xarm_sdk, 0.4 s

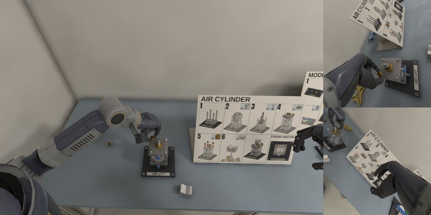R 401 -292 290, 0 0 -100, 87 50 0, 34, tips 15 22 125, 23 71 125, 6 71 125, -10 41 66, -21 39 60. L 455 155 131, 0 1 -100, -78 63 0, 10, tips 16 -29 124, 15 -64 125, 6 -45 62, -10 -42 56, -22 -42 51. Base. Head 15 45. Camera 111 21 668, 68 18 -71, 26 -97 0
right.set_servo_cartesian([401.5, -291.9, 290.4, -179.8, -0.1, 119.9])
right.set_gripper_position(303)
right.move_thumb(15.0, 22.0, 124.6)
right.move_index(23.4, 71.1, 125.4)
right.move_middle(6.0, 71.3, 124.9)
right.move_ring(-9.8, 40.6, 66.2)
right.move_little(-21.5, 38.9, 59.8)
left.set_servo_cartesian([454.8, 154.9, 130.7, 179.9, 0.3, -129.1])
left.set_gripper_position(93)
left.move_thumb(16.1, -29.1, 124.3)
left.move_index(15.1, -63.6, 125.4)
left.move_middle(6.4, -45.4, 62.4)
left.move_ring(-10.3, -42.3, 55.7)
left.move_little(-22.0, -42.0, 50.6)
base.move(0.0, 0.0, 0.0)
head.move(15.0, 45.1)

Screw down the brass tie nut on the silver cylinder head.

right.set_servo_cartesian([402.2, -292.3, 290.0, -179.8, -0.1, 119.9])
right.set_gripper_position(302)
right.move_thumb(15.2, 22.0, 124.6)
right.move_index(23.3, 71.0, 125.4)
right.move_ring(-9.8, 40.7, 65.5)
right.move_little(-21.3, 38.9, 59.8)
left.set_servo_cartesian([455.7, 154.8, 131.0, 179.9, 0.3, -85.4])
left.set_gripper_position(91)
left.move_thumb(15.1, -29.0, 124.3)
left.move_index(14.8, -63.6, 125.4)
left.move_middle(6.4, -43.9, 71.5)
left.move_ring(-10.2, -40.6, 63.1)
left.move_little(-21.2, -39.9, 56.7)
base.move(0.0, 0.2, 0.0)
head.move(15.0, 44.9)
